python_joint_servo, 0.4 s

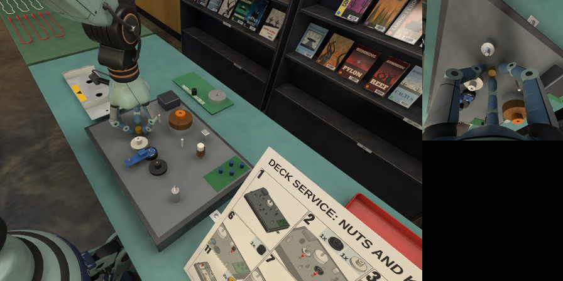R joints -22 1 127 -6 41 31, 306 131 871, -1 0 -100, 100 -8 -1, 27, tips 0 -21 147, 19 10 146, -19 11 146. Torso joints 155. Base. Camera 138 -286 1295, 49 45 -75, 72 -69 6
arm.servo_j([-0.391, 0.024, 2.221, -0.104, 0.720, 0.539])
arm.gripper.move(0.027)
arm.move_thumb(0.000, -0.021, 0.147)
arm.move_index(0.019, 0.010, 0.146)
arm.move_middle(-0.019, 0.011, 0.146)
torso.move(0.155)
base.move(0.000, 0.000, 0.000)

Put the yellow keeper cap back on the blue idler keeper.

arm.servo_j([-0.390, 0.031, 2.224, -0.105, 0.711, 0.538])
arm.move_index(0.018, 0.010, 0.146)
